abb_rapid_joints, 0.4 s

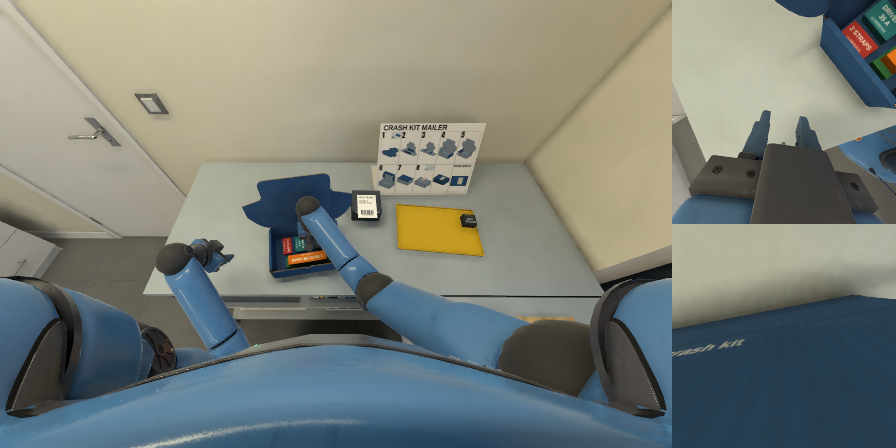R joints -35 28 67 0 -95 26, 506 85 24, 0 0 -100, 17 -99 0, 41. L joints 34 -9 130 15 -97 -69, 407 370 130, 46 0 -89, -57 -77 -30, 38. Torso joints 746. Base. Head 0 58. Camera 99 0 808, 53 0 -85, 0 -100 0
T_ROB_R: MoveAbsJ [-35.3,27.8,67.2,-0.1,-95.1,25.8], vmax, fine, tool0;
T_ROB_R: g_MoveTo 41.1;
T_ROB_L: MoveAbsJ [34.4,-9.0,129.9,15.2,-97.2,-69.2], vmax, fine, tool0;
T_ROB_L: g_MoveTo 38.4;
Set_torso [746.3];
Set_base [0.0,0.0,0.0];
Set_head [0.0,58.0];

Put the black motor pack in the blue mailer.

T_ROB_R: MoveAbsJ [-35.2,25.6,82.9,0.0,-103.9,25.2], vmax, fine, tool0;
Set_base [0.1,-0.2,0.0];
